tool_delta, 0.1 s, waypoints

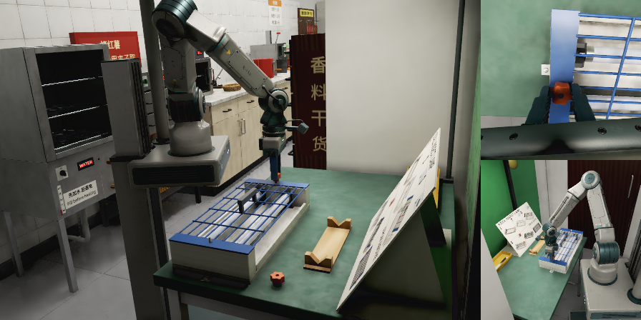R 80 394 1175, -1 100 -1, -30 -1 -95, 27. Base. Camera 485, -2 28 96, 100 7 0

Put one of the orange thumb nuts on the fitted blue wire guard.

R500500501500500500490 B500500499
